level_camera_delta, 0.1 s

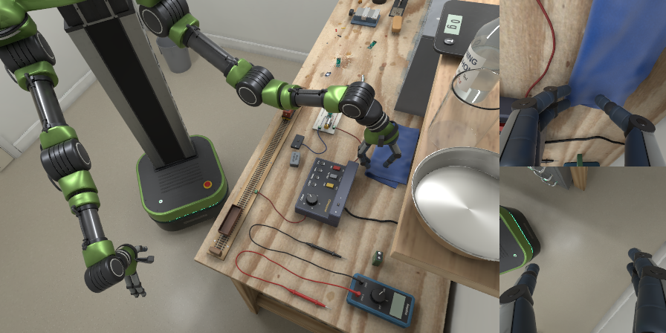R -472 1023 299, 0 100 0, 8 0 -100, 126, tips 0 -75 146, 12 74 147, -12 74 147. L 298 842 550, 7 98 -20, 96 -12 -25, 34, tips 0 26 146, 12 -25 147, -12 -25 147. Camera 1741, -9 83 55, 99 11 0

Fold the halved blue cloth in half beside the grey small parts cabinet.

R500500500 L507488497494479504501t500500500i500500500m500500500
